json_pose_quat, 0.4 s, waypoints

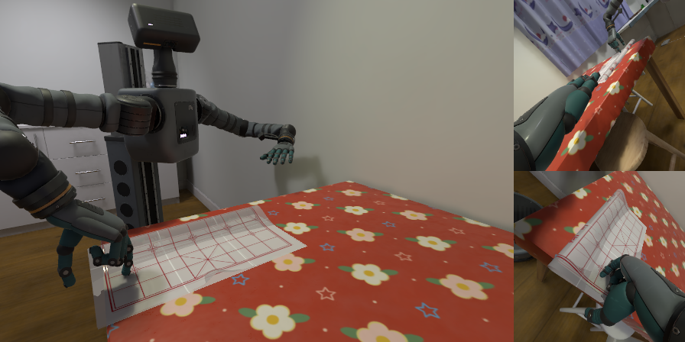R 199 -481 701, -9 -13 -99, 64 75 -16, 42, tips 15 9 124, 14 89 125, 6 44 74, -10 40 66, -22 39 59. L 382 109 716, 1 -46 -89, -2 89 -46, 29, tips 56 -104 75, 27 -143 97, 5 -153 102, -17 -145 97, -39 -121 88. Camera 552 -790 978, -25 93 -26, 97 25 -1
{"right": {"position": [0.199, -0.481, 0.701], "rotation": [0.019, -0.346, -0.935, 0.076], "gripper": 0.042, "thumb": [0.015, 0.009, 0.124], "index": [0.014, 0.089, 0.125], "middle": [0.006, 0.044, 0.074], "ring": [-0.010, 0.040, 0.066], "little": [-0.022, 0.039, 0.059]}, "left": {"position": [0.382, 0.109, 0.716], "rotation": [0.002, -0.009, 0.972, -0.234], "gripper": 0.029, "thumb": [0.056, -0.104, 0.075], "index": [0.027, -0.143, 0.097], "middle": [0.005, -0.153, 0.102], "ring": [-0.017, -0.145, 0.097], "little": [-0.039, -0.121, 0.088]}}

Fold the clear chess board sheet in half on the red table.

{"right": {"position": [0.189, -0.468, 0.697], "rotation": [0.026, -0.341, -0.937, 0.078], "gripper": 0.040, "index": [0.017, 0.085, 0.126], "little": [-0.021, 0.039, 0.058]}, "left": {"position": [0.383, 0.109, 0.716], "rotation": [0.002, -0.014, 0.972, -0.235], "little": [-0.040, -0.123, 0.086]}}
